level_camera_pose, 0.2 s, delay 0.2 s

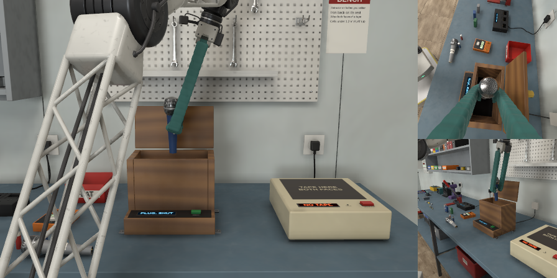R -101 167 1152, -33 94 4, -1 -5 100, 31. Camera 471, 0 18 98, 100 0 0
R475542538467594504499495600031

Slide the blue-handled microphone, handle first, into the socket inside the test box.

R475563539467594500499500600000
